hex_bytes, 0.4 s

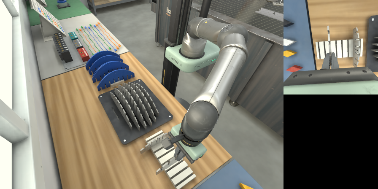R 118 554 208, -13 99 -8, -51 0 86, 4. Base. Camera 674, -2 74 68, 100 2 0

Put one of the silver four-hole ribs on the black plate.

94EB4959D893805464FFF800800800
